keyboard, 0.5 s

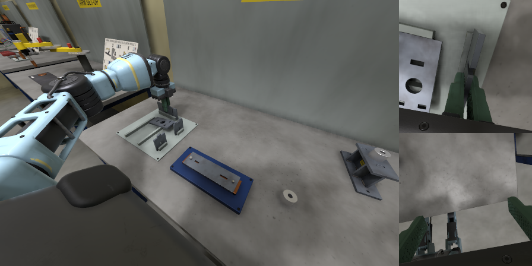R 386 133 -40, 0 100 0, 83 0 -56, 110. L -167 364 589, 0 100 -1, 56 1 83, 6. Base. Head 34 42. Camera 418, 0 67 74, 100 0 0

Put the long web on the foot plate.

L> r34 s1 x6
